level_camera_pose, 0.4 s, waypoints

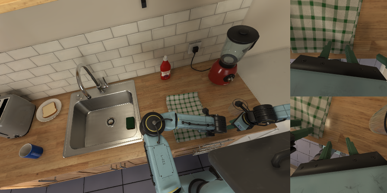R 383 798 264, -29 95 11, 76 16 63, 45. L 243 818 249, -1 98 20, 100 2 -3, 44. Camera 1773, -11 85 52, 99 13 0
R596700316471595511576516563045 L561705312499598520600502497044

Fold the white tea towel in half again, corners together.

L560711312499598520600502498044
